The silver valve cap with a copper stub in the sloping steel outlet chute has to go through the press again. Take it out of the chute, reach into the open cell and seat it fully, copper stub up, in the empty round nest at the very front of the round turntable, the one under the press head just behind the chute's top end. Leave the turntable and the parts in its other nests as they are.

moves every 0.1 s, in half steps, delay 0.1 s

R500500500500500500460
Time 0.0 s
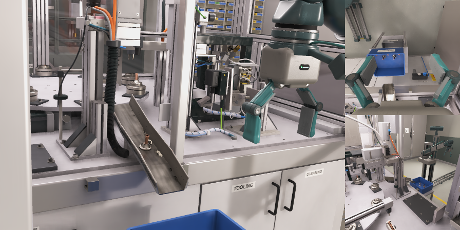C514 R543542388499600500413499451096e565496391

R496504515503496504460
R488510538508488509460
R477522573515476516460
R468534603524466520460
R462544626532456521461
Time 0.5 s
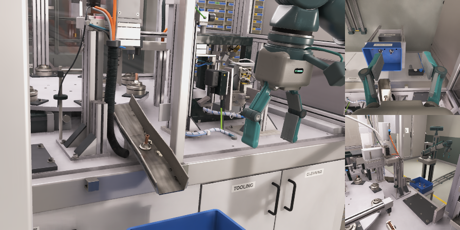C514 R539546401489599509421497439051e567499397

R459546643539452518500
R456546651545448515500
R454544653550446510500
R456546653553444503500
R456546653556444497500
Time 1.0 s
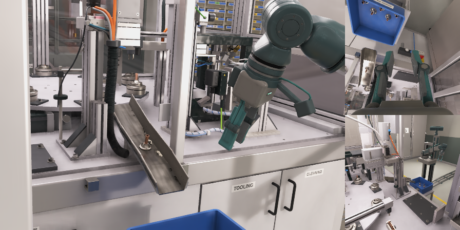C514 R530555430474591531447514416034e568512413

R458546651559446490500
R458546649561446486500
R461544644562448480500
R460542642561450476500
R462540638560452470500
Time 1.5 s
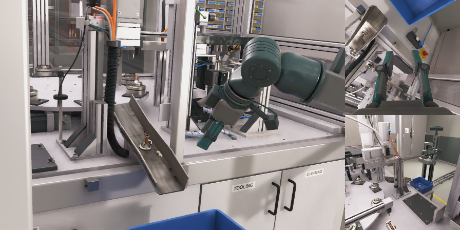C514 R521564462467576556486555417034e564529428

R461542634559454466500
R463542630561454462500
R462542626560456460500
R462540624558458458500
R462538624557460454500
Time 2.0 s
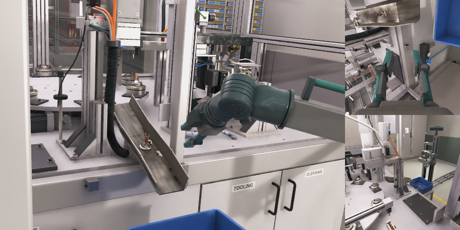C514 R513574490463557573530582451034e558546444

R464536624555462452500
R465538621555464450500
R465536619554466449500
R464536613554466447500
R466534613554468445500
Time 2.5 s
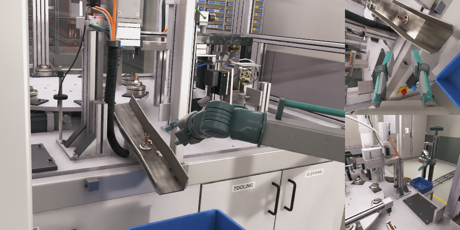C514 R506582516461540583568574497034e552561463

R470534612554470445500
R470534614553472443500
R470534616551472443500
R470534612549474443500
R470534604546476446500
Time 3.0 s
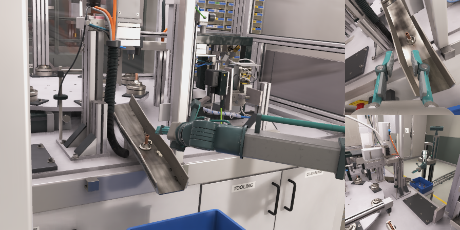C514 R499589540456525586588532536034e548575483

R476532587539480453500
R481524568530484463500
R489516544520490476500
R493508521
hold
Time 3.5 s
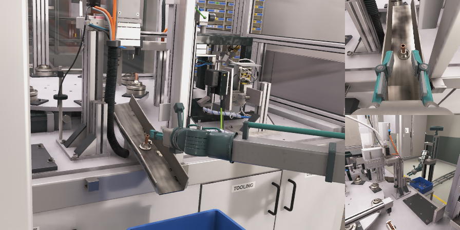C514 R495594554452518586587500549034e546583496

hold
R500502502
R494510513
R486520527
R477530542
R468538552
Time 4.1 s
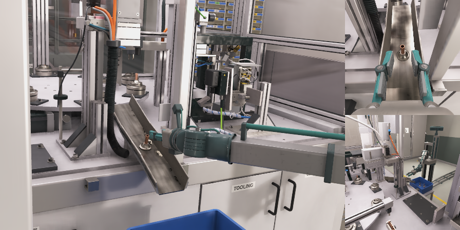C514 R494596557452518586587500549034e544586500

R463540561
R462536563
R464530563
R467524556
R473518547
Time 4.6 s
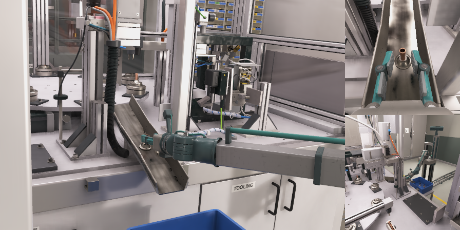C514 R486604570452518586587500549034e536592512

R480514536
hold
R495504509
hold
R500500500500500500473
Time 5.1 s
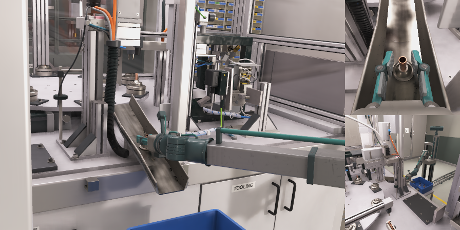C514 R483606576452518586587500549034e533594517

hold
hold
hold
hold
hold
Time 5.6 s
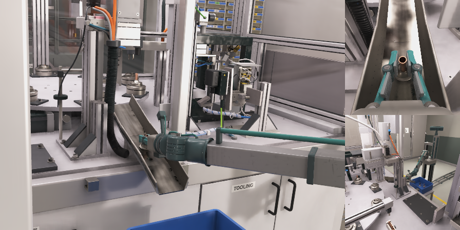C514 R483606576452518586587500549010e533594517

hold
hold
R500500500500500500496
hold
hold
hold
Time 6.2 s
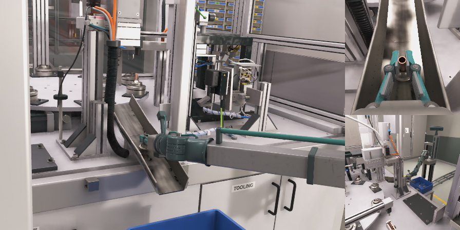C514 R483606576452518586587500549010e533594517

hold
R505480491502498502500
R511458480503496506500
R521428458506492509500
R532412436508486513500
R544408420513478516500
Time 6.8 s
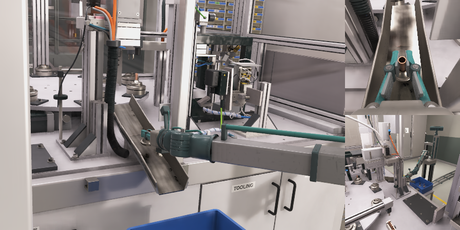C514 R486596570448513584585502552010e538587512

R555412414515470518500
R577418427515464518500
R599422447515462516500
R618432477512464510500
R625442498509466505500
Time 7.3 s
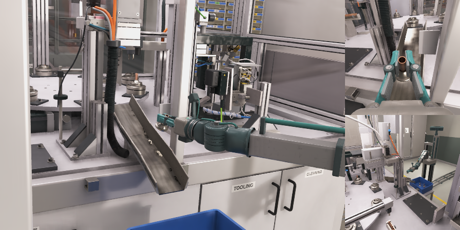C514 R506577556426497568567505574010e566579505

R629450505504470497500
R626452504501474494500
R607462497499480492500
R582476491499486492500
R561484490497490492500
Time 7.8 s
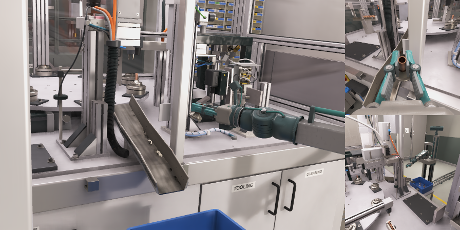C514 R529570555416500554554502584010e596570511

R555486489497494492500
R561484486496494490500
R575482476496492488500
R584478468496492487500
R580480467494492487500
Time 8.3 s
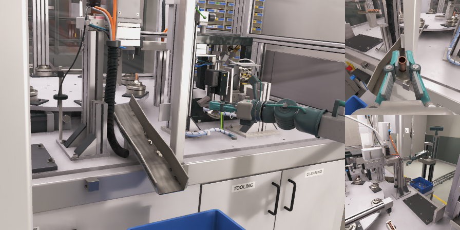C514 R545566551413509549549500587010e612564508

R559486474496496490500
R530492485497498494500
R512498496
hold
hold
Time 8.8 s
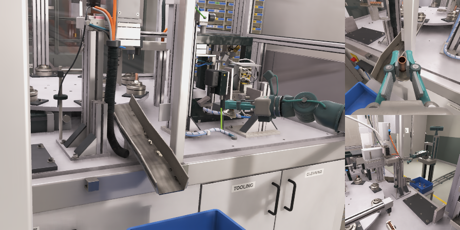C514 R550565548413513548548500588010e619560506

hold
B501500500
B507500500
B516500500
B527500500
B538500500
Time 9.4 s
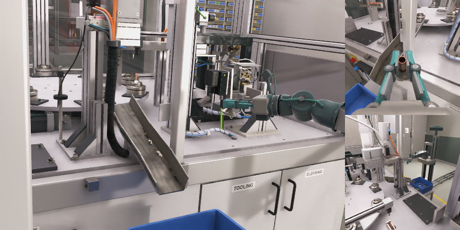C514 R548564553413513548548500588010e616560511

B547501500
B554501501
B560500501
B566500501
B569501500
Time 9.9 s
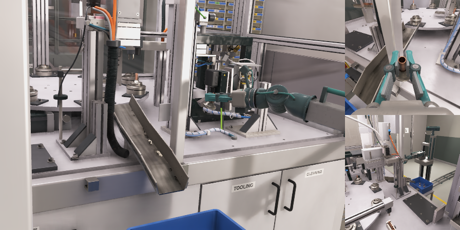C514 R533564578413513548548500588010e602560536

B571500500
B570500500
B569501500
B565500501
B561500501
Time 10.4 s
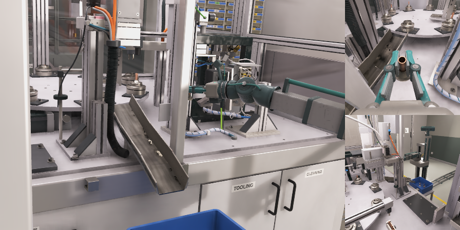C514 R513565612413513547548500588010e584560568

B554501500
B546500500
B537500500
B528500500
B518500500
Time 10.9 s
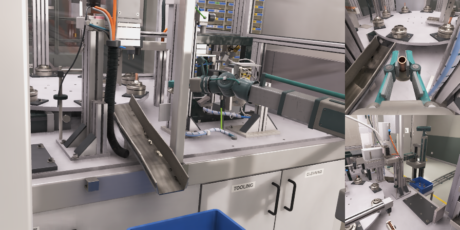C514 R504565629413513547548500588010e573560587

B508500500
hold
hold
hold
R500500500
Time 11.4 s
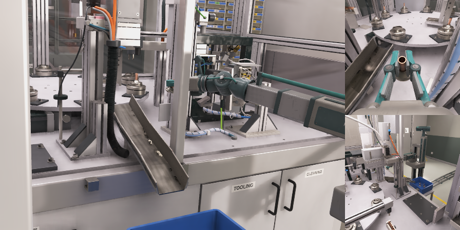C514 R503564631413513548548500588010e572560589

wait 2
R482494503500502502500
R463490508503502504500
R437482512503504506500
R420478519505504507500
R403474524505506507500
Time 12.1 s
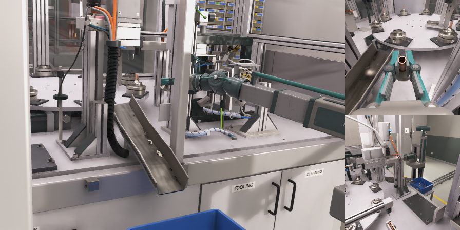C514 R494562633414510549550500587010e563559591

R394476534505504507500
R389482542
R393488552
R397500562
R402508571500500498500
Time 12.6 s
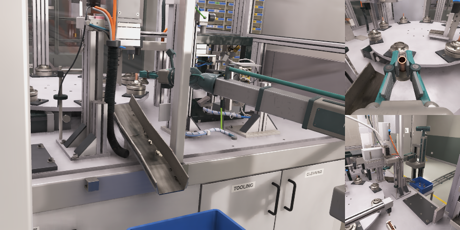C514 R471559643414506551551500586010e540558600

R409516576497500494500
R416522579497500492500
R415526575494500491500
R410528569494498489500
R403528561492494487500
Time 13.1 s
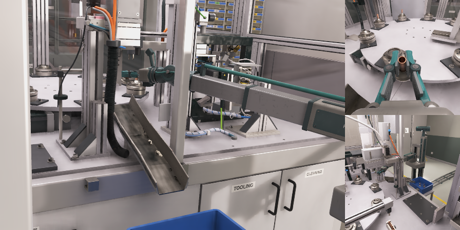C514 R449564661414513550550499586010e520559617

R399530551491492485500
R392530536489486480500
R390530520488482474500
R398522509487480470500
R415516502487480472500
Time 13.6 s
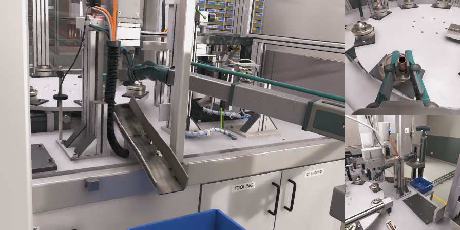C514 R428570667413530540542499591010e498555631

R437510500490484475500
R455508499493488483500
R475506498496492488500
hold
hold
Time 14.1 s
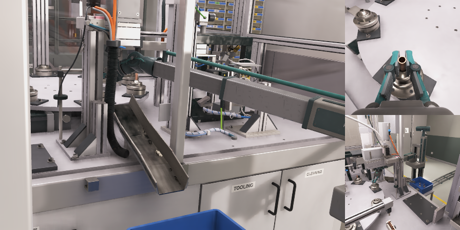C514 R419572667415543530533499594010e488550636

R500498500
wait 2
R500502502
R502506502
R502510502
R502512500
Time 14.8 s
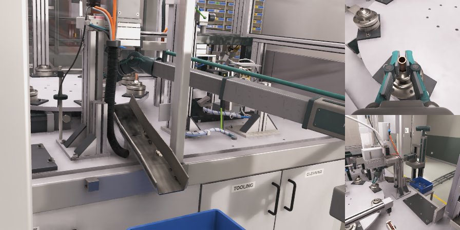C514 R419573667415543530533499594010e488551636

R502514500
R502514498
R502514498
R502512498
hold
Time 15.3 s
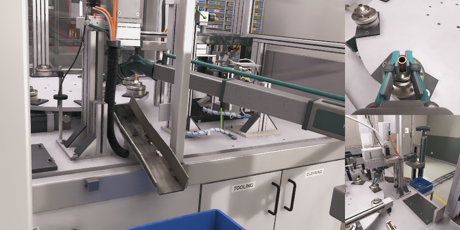C514 R419575667415543530533499594010e488553636

hold
R500506500500500500530
hold
hold
hold
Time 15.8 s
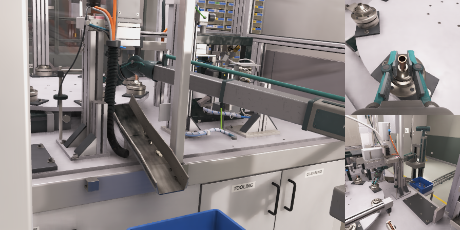C514 R419576667415543530533500594029e488554636

R500498500
hold
R508496499500502502500
R521488494501504504500
R545478489501506508500
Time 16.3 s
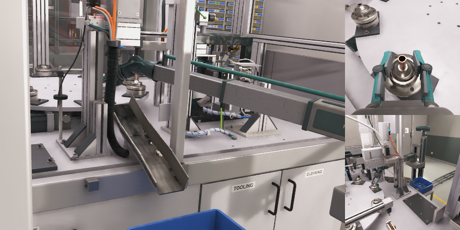C514 R421576667415542531534500594040e489554635

R566468483507510515500
R588464478510512523500
R603462475514516534500
R615462471516518536500
R618464466515518532500
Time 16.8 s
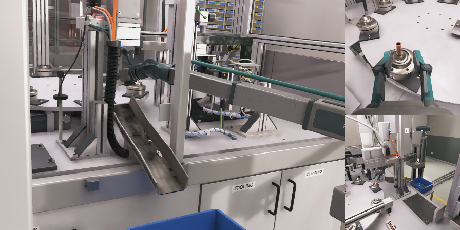C514 R439568662412523542543500590040e509557624

R617466457512516524500
R611470447509512517500
R606474440506508513500
R603478435506506509500
R600484431503504508500
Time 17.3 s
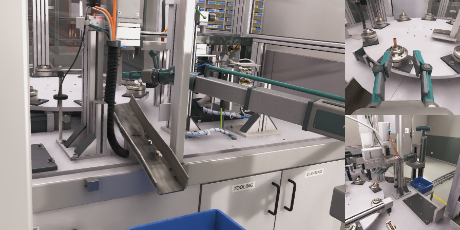C514 R463562650414508551551500586040e532559608

R599492427
R598496427
R596500432502500502500
R586502441
R571504454500498502500
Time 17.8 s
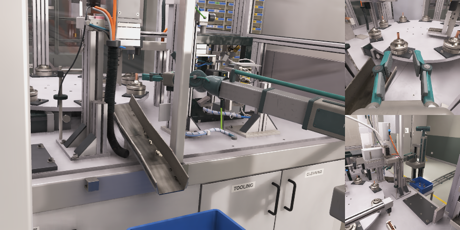C514 R484561635414505552552500586040e553560592

R547504468
R526502484
hold
hold
hold
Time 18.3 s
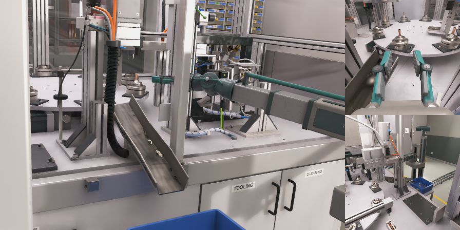C514 R491561631414505551551500586040e560560588

hold
hold
hold
hold
hold
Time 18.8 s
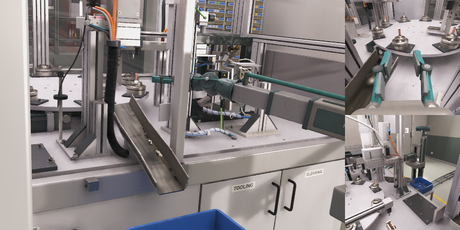C514 R491561631414505551551500586040e560560588

hold
hold
hold
hold
hold
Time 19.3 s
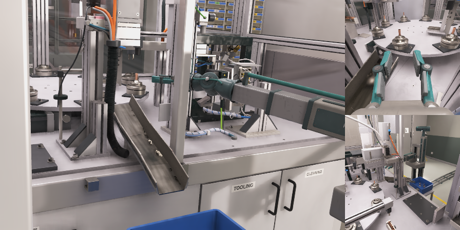C514 R491561631414505551551500586040e560560588

done
